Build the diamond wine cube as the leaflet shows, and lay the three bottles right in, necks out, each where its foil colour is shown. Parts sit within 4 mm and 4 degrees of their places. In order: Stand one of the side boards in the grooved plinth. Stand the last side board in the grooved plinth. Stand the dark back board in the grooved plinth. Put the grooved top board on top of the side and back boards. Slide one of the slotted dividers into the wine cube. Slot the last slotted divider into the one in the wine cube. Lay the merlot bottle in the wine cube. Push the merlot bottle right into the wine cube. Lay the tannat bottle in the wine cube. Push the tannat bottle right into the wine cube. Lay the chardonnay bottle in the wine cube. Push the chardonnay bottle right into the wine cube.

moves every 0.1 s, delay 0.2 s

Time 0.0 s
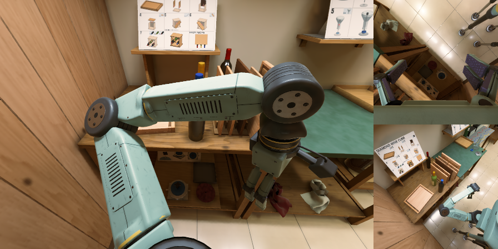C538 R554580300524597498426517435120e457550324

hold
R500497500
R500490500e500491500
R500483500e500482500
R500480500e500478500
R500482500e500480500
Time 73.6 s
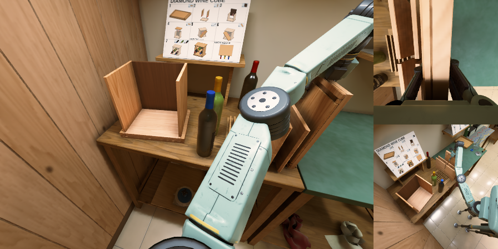C538 R619559376507597525596500472030e547542319

hold
R500500501
R500493499502500500500
R500483497507500498500
R499474494513500496500
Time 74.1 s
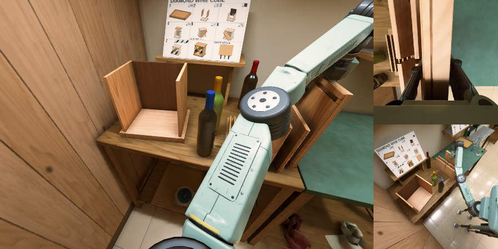C538 R619559376507597525596500472035e547542319

R497472491517500496500
R497475487518500495500
R496481482519500495500
R494488476519500495500
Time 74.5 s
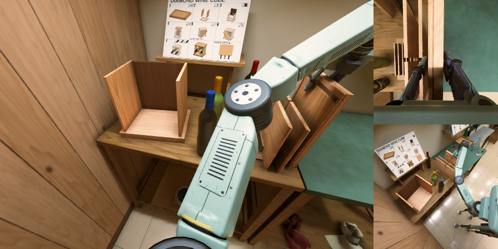C538 R618549373511591541596501473035e538539322

R493495471519500495500
R492501466519500495500
R491508466518500495500
R492517468518500495500
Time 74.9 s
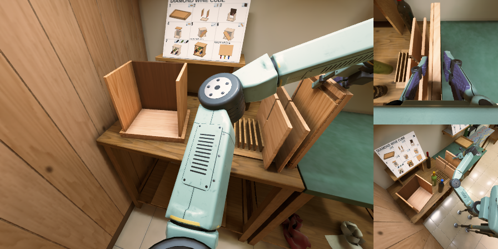C538 R615544362518571568596501473035e524538327

R494526475518500495500
R497534484518500496500
R499540493518500496500
R501544501519500496500
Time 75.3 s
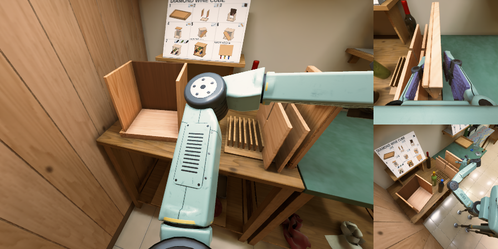C538 R612552349523548585596501473035e515538330

R503542508518500495500
R504540513519501495500
R505534516518501496500
R505527518515501496500
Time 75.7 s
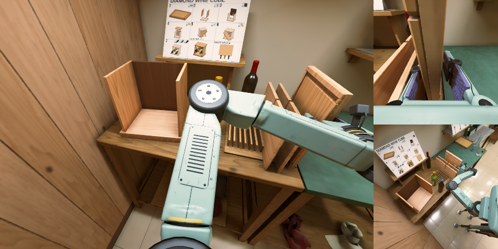C538 R613570351526520594596501474035e516544332

R505518516511500497500
R503509513
R502502508
hold
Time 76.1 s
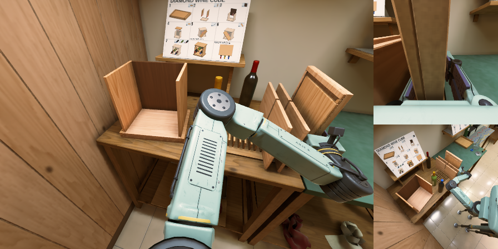C538 R615580358526499596596502474035e520550333

hold
hold
R500499502500500500465
hold
hold
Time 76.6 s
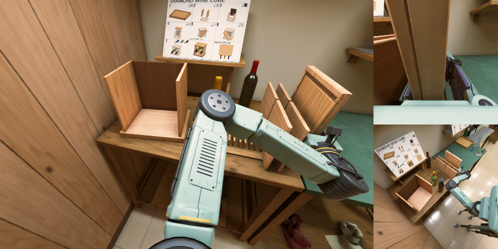C538 R615580359527500596596502473035e520550333

hold
hold
R501500500
hold
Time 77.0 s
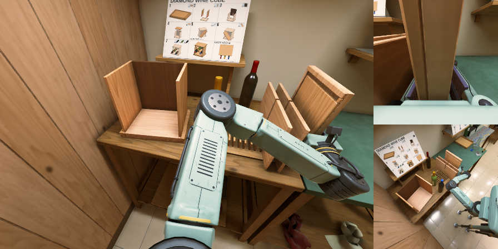C538 R615580359525499597597502475022e521551333

hold
R501497500
R501491500
R501481500
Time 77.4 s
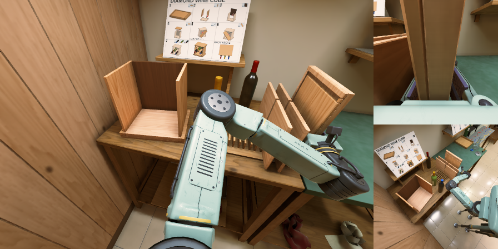C538 R615580359526499597597502474022e521551333

R500469500
R499464499503501498500e493482495
R499472499e495485495
R500483499e497491497
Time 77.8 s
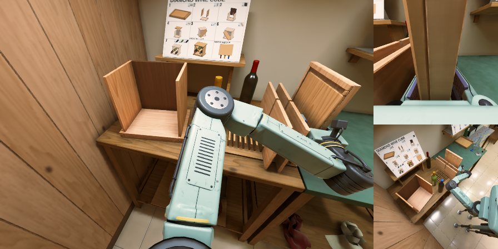C538 R615574359526502596596503474022e519547332

R500492500
hold
hold
hold
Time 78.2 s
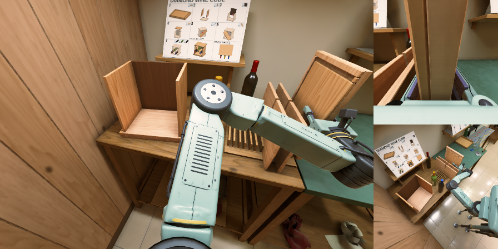C538 R615566359527500596596502473022e517543331

R499488501501498495500
R499477504500497490500
R497467506500496486500
R494463508500496483500
